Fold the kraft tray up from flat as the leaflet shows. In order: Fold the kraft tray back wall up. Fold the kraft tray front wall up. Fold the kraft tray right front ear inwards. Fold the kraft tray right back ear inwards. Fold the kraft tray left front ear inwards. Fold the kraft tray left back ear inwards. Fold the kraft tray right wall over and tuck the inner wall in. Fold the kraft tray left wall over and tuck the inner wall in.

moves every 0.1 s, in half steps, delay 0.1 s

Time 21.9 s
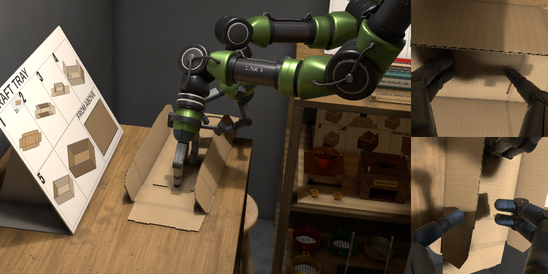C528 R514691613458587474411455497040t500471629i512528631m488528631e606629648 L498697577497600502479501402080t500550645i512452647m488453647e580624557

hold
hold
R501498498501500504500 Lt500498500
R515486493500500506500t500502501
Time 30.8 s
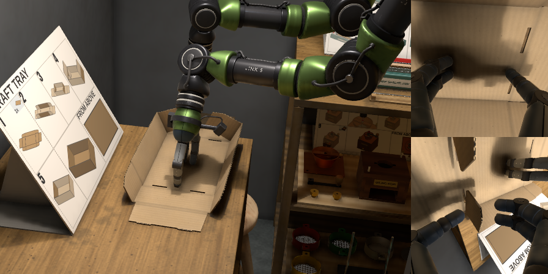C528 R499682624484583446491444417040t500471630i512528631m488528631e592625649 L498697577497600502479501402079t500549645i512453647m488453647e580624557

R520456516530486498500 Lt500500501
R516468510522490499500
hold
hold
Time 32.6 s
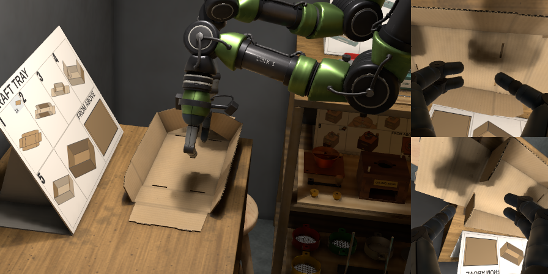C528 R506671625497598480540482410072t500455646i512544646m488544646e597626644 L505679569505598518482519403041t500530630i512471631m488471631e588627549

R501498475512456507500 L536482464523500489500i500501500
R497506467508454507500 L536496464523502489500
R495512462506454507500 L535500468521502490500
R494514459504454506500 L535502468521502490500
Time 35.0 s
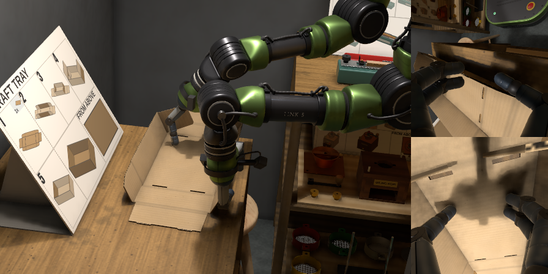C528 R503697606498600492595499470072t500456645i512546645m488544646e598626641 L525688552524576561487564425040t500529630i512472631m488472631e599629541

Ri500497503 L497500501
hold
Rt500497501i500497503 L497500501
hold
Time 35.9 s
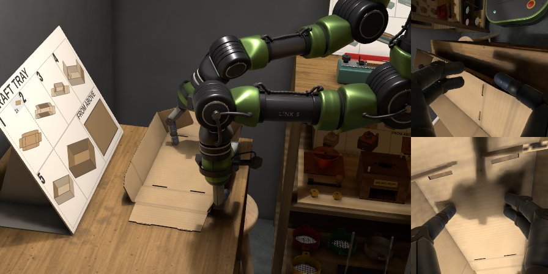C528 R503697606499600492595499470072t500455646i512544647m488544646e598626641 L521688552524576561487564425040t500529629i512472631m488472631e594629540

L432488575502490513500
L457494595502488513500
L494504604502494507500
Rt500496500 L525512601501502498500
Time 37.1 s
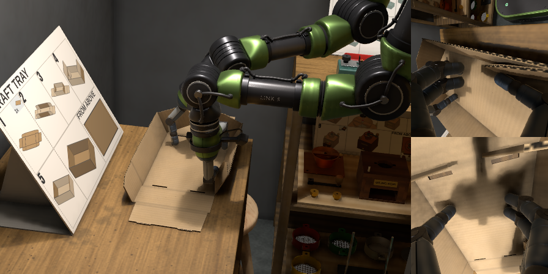C528 R503697606499600492595499470073t500455645i512545646m488544646e598626641 L518692579524576560488564424040t500529629i512472631m488472631e590628545

L465486474501494509500
L436472447503488514500
L433470410503488514500
L446474391503492510500
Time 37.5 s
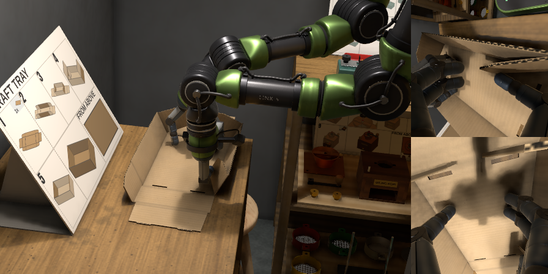C528 R503697606499600492595499470073t500455645i512544646m488544646e598626641 L513690576520576561487564424040t500529629i512472631m488472631e589627545

L446474410502488513500
L432470447503480522500
L418466479504474529500
L412466491505472534500
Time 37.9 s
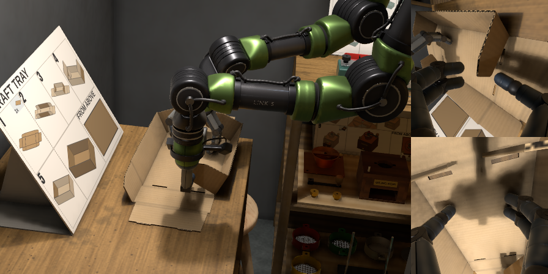C528 R503697606499600492595498470073t500455645i512544646m488544646e598626641 L502685561509576564487565425040t500529629i512472631m488472631e586627541

L410470497505472534500
L411476499505470534500
L411478504505470534500
L411484506505472532500
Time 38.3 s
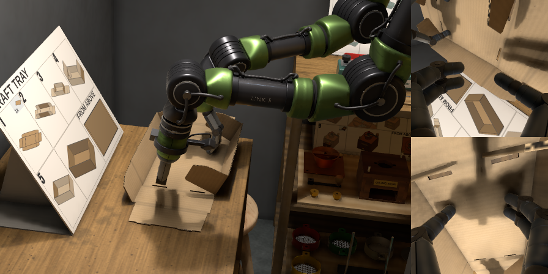C528 R503697606499600492595498470073t500455645i512544646m488544646e598626641 L487679560483574566487564425040t500529629i512472631m488472631e584626541

L404498507505478527500
L403520509503484520500
L429550508
L463572503
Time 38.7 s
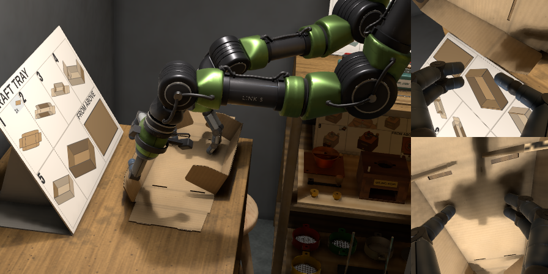C528 R503697606499600492595498470073t500454645i512544646m488544646e598626641 L470678560463567564487565425040t500529629i512472631m488472631e579624541

L491562501
Rt500496501
hold
hold
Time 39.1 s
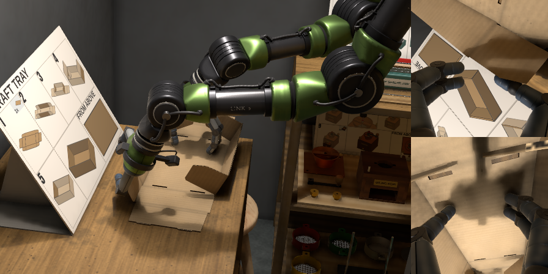C528 R503697606499600492595498470073t500455645i512545647m488544646e598626641 L465688561460566564487564425040t500529629i512472631m488472631e574622541

L500502500
hold
Rt500496500 L517502495
Ri500496501 L550502491501500498500
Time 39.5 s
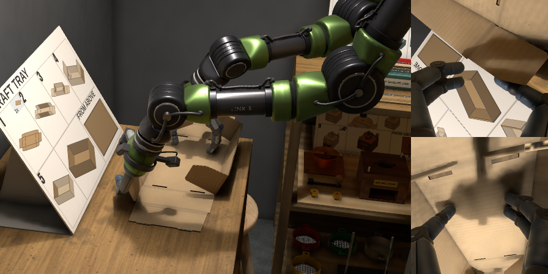C528 R503697606499600492595499470073t500455646i512545647m488544646e598626641 L466688561460566563487564424040t500529629i512472631m488472631e574623541

L572500490500504494500
L572498501498510489500
L560492511497514484500
L551492517496516482500
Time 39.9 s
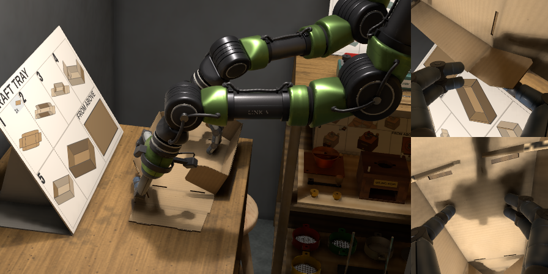C528 R504697606499600492595499470073t500454646i512544646m488544646e598626641 L476688560465568564487564424040t500529629i512472631m488472631e583626541

L552494534497516480500
Ri500496502 L555498560497516480500
L544504584
L521510601501502498500
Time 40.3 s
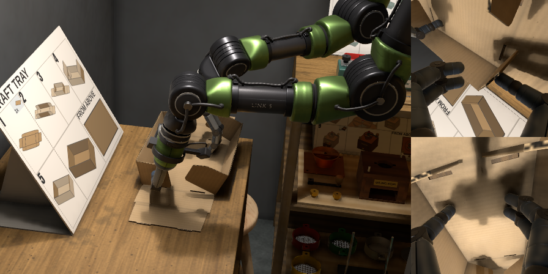C528 R503697606499600492595499470073t500454646i512544646m488544646e598626641 L486687566479573565487564424040t500529630i512472631m488472631e585626542

L494518598503494510500
Rt500497500 L474524584503488516500
L468522559505486517500
L472516537504488512500
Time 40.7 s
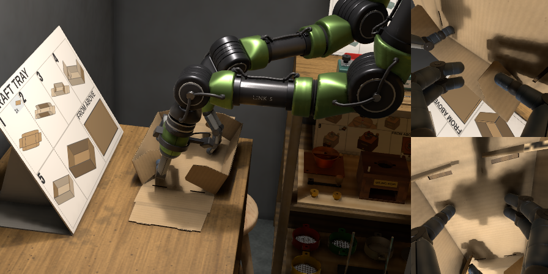C528 R503697606499600492595499470073t500454646i512544646m488544646e598626641 L485690582473571565487564424040t500529629i512472631m488472631e586627546

L483508517
hold
L497500503499500502500
hold
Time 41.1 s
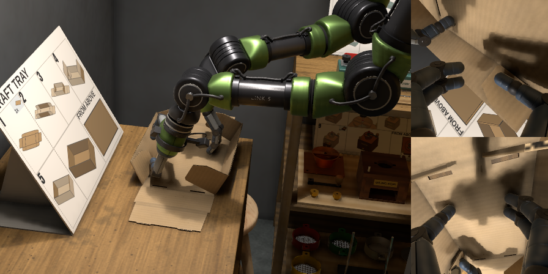C528 R503697606499600492595499470073t500454645i512545646m488544646e598626641 L482691585467569565488565425040t500529629i512472631m488472631e585626547

L505496491499502497500
L516488474499508491500
L526482458498512487500
L533478450498514482500
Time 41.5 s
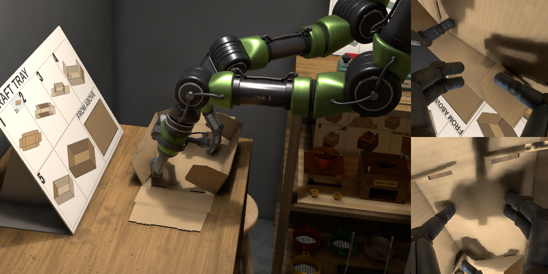C528 R503697606499600492595499470073t500454645i512545646m488544646e598626641 L483690583471570565487564424040t500529629i512472631m488472631e586626546

L525480432497512484500
L505482406
L493484391494506493500
L495488398486510491500
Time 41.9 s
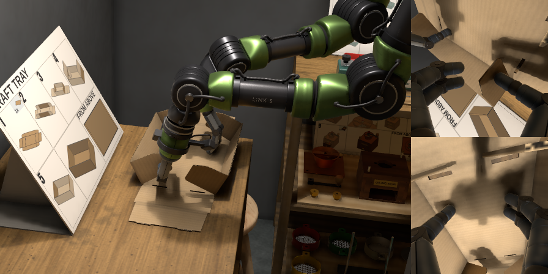C528 R503697606499600492595499470073t500454645i512545646m488544646e598626641 L487687570480573565488564424040t500529629i512472631m488472631e586627544

Rt500498500i500496502 L504492414478514485500
L508498424473516482500
L514504422471514485500
Rt500498501i500495503 L517514413471508492500
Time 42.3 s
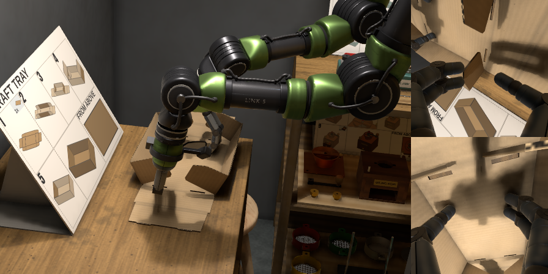C528 R503697606499600492595499470073t500454645i512545646m488544646e598626641 L488686555491581557486556418040t500529629i512472631m488472631e582625541

L522524406471504498500
L520532405471500502500
Ri500495502 L514542420475500504500
Rt500497500 L507554445482500504500
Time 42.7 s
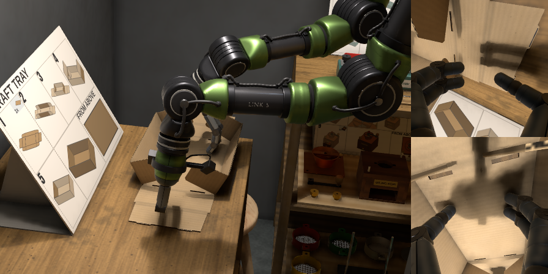C528 R503697606499600492595498470073t500455646i512545647m488544646e597626641 L491690539494590543485542411040t500529629i512472631m488472631e582625539

L500550470489500502500
L500534489
Ri500495501
hold
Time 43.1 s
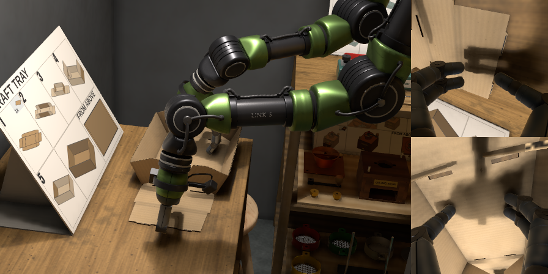C528 R503697606500600492595498470073t500454646i512544647m488544646e597626641 L492697533493592538484536408040t500529629i512472631m488472631e583626539

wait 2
Rt500498500
hold
L497502501
hold
Ri500495501
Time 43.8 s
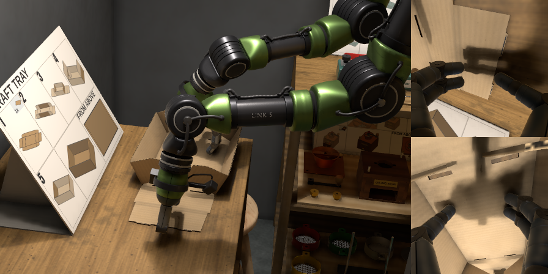C528 R503697606499600492595498470073t500454645i512544647m488544646e598626641 L492698533492592537484536408040t500529629i512472631m488472631e583626539

hold
hold
Ri500495501 L497508501
L497514503
L497516514
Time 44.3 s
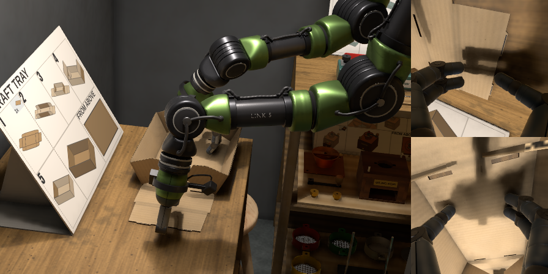C528 R503697606499600492595499470073t500454645i512545646m488544646e598626641 L491698533492592537484536408040t500529629i512472631m488472631e583626539

L500510523
L503506522
L505504515
Rt500499500i500495502 L505500510
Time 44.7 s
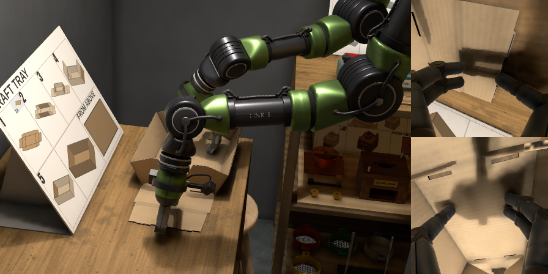C528 R503697606499600492595499470073t500454645i512544646m488544646e598626641 L491699535492593537484535408041t500530629i512472631m488472631e582625539

L504496508
L503490510
L503486510t500496500
Rt500499501 L502482511
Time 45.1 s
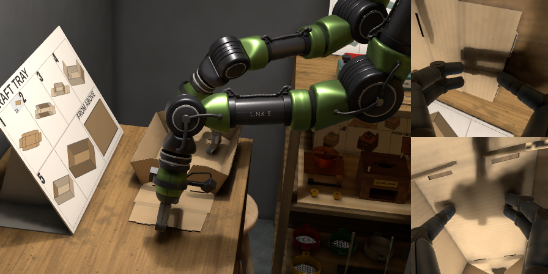C528 R503697606499600492595499470073t500454645i512545646m488544646e598626641 L491699536492593537484535408043t500532630i512472631m488472631e583626539

L503480514t500494499
L503478516t500492498
L503476520
L504476525t500490497
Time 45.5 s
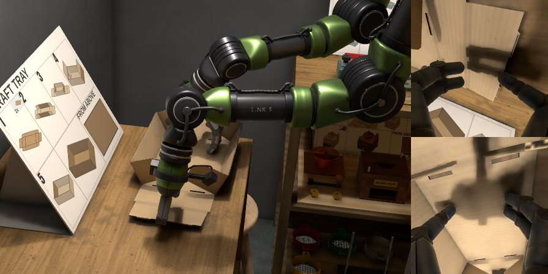C528 R503697606499600493595499470073t500454646i512545646m488544646e598626641 L491694537492593537484535408045t500534631i512472631m488472631e584626540

L507476528t500489497
L507476532t500488496
Ri500495502 L508478537t500487496
L508482541t500487496
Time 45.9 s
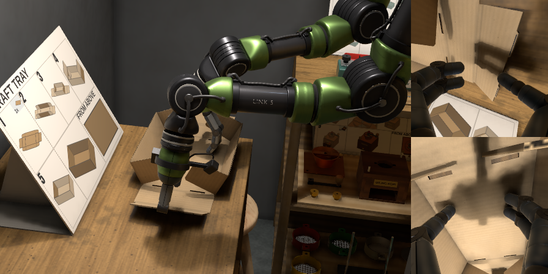C528 R503697606499600493595499470073t500454646i512544646m488544646e598626641 L492689539492593536484534407044t500533630i512472631m488472631e585626540

L510488542t500488497
L508496535t500491499
Lt500496501
Lt500501503
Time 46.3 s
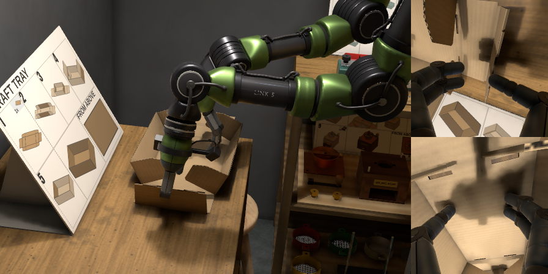C528 R503697606499600492595499470073t500454646i512545646m488544646e598626641 L493686545492593536484535408030t500519625i512472631m488472631e586627542

Rt500499500 L504502501t500504504
Ri500494502 L500484487t500507505
L500466477500502500500t500508505
L503458486497516501500t500508503
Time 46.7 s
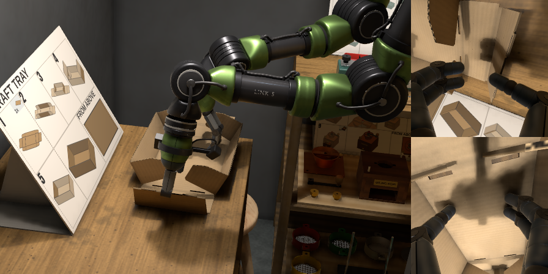C528 R503697606499600492595499470073t500455646i512545646m488544646e598626641 L493685544492593537484536408034t500523629i512472631m488472631e586627542

L509460503495530502500t500505500
L515470523493542502500
L517474530493546502500
L514478531493546502500
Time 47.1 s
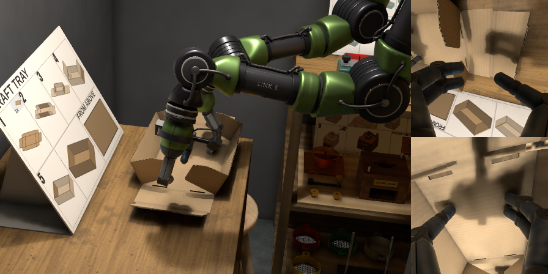C528 R503697606499600492595498470073t500455645i512545647m488544646e598626641 L494678544497594535468532411040t500529630i512472631m488472631e587627541

L512480532494546504500
L504486536493546506500
L498492540495546509500
L495496543495546509500
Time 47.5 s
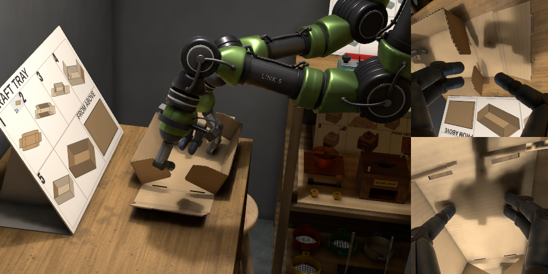C528 R503697606499600492595498470073t500455645i512545647m488544646e598626641 L496675550504595531444528422040t500529630i512472631m488472631e589627543

L493496542497546509500
L495496543497546509500
L495496543497546509500
Ri500493502 L497498544497546509500
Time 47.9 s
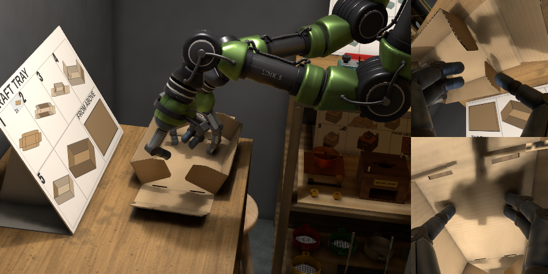C528 R503697606499600492595498470073t500455645i512545647m488544646e598626641 L496674557507596527424523439040t500529630i512472631m488472631e590628544

L496498541497546509500
L496498541497546509500
L496498541496546511500
L496498541496546511500
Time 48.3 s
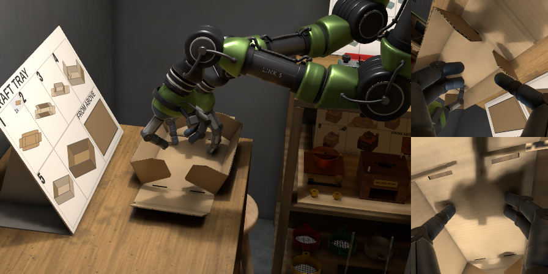C528 R503697606499600492595498470073t500454645i512545647m488544646e597626641 L495674564509597522409517462040t500529630i512472631m488472631e590628545

Ri500493501 L497498544497546509500
L496496541497546509500
L495496543497546509500
L496498541497546509500
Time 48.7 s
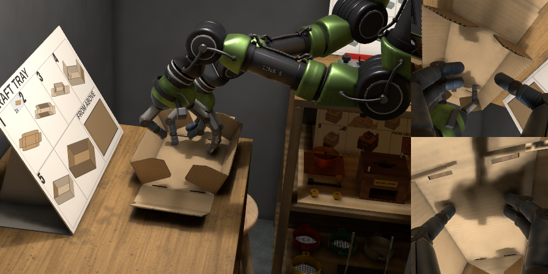C528 R503697606499600492595498470073t500454645i512545647m488544646e598626641 L494673571508598517401510488040t500529630i512472631m488472631e591628546

L496498541497542509500
L496498528497530508500
L496498516499516504500
L499500504
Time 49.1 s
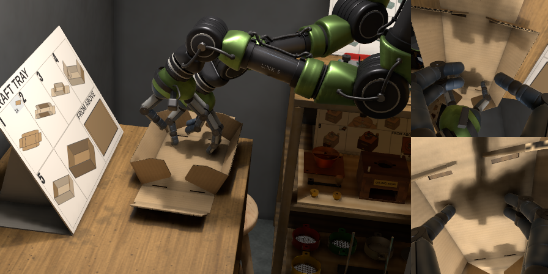C528 R503697606499600492595499470073t500454645i512545646m488544646e598626641 L494673577507599513401505510040t500529630i512472631m488472631e590628547

Rt500500501
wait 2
Lt500503502i500497502m500497502
Lt500521510i500480510m500480510
Lt500546510i500452510m500452510
